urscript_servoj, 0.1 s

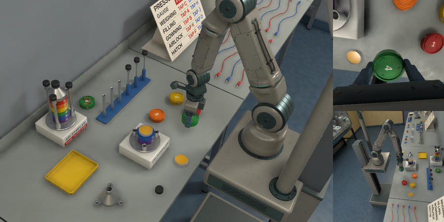R joints 1 28 -5 144 16 8 -35, 357 -29 116, 0 0 -100, 24 -97 0, 69. Torso joints 613. Base. Camera -51 996 1249, 32 -63 -71, -85 -52 8
servoj([0.0251, 0.4900, -0.0802, 2.5144, 0.2761, 0.1417, -0.6079])
rq_move(96)
set_torso([0.613])
set_base([0.000, 0.000, 0.0000])

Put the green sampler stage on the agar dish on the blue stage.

servoj([-0.0946, 0.4020, -0.1844, 2.4753, 0.2665, 0.2775, -0.5135])
rq_move(119)
set_base([0.000, 0.000, 0.0004])
